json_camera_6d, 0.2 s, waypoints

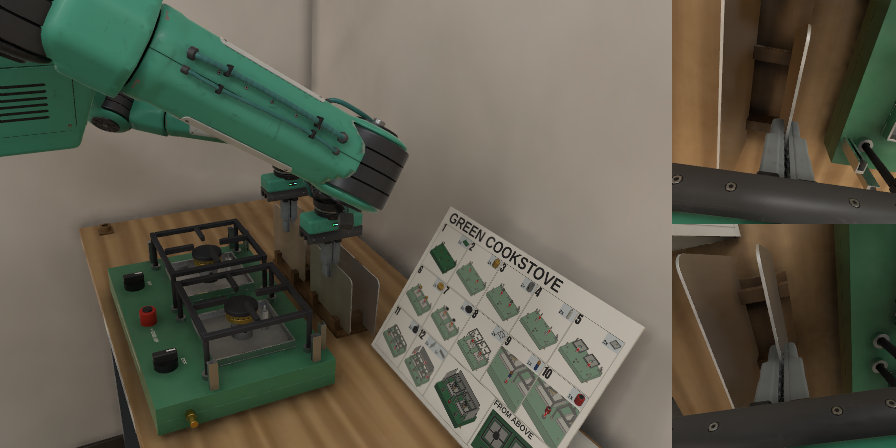R -12 87 1230, -3 91 42, -89 17 -41, 2. L -104 3 1397, -3 90 43, -90 17 -41, 2. Base. Camera 717, 3 -91 -42
{"right": {"position": [-0.012, 0.087, 1.230], "rotation": [0.446, 0.391, -0.805, -0.895, 0.166, -0.415], "gripper": 0.002}, "left": {"position": [-0.104, 0.003, 1.397], "rotation": [0.443, 0.394, -0.806, -0.896, 0.167, -0.411], "gripper": 0.002}, "base": [0.000, 0.000, 0.000]}

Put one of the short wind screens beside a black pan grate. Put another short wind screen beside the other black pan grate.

{"right": {"position": [-0.010, 0.063, 1.219], "rotation": [0.445, 0.392, -0.805, -0.895, 0.166, -0.414], "gripper": 0.000}, "left": {"position": [-0.104, -0.021, 1.385], "rotation": [0.443, 0.393, -0.806, -0.896, 0.165, -0.412], "gripper": 0.000}, "base": [0.000, 0.000, 0.000]}
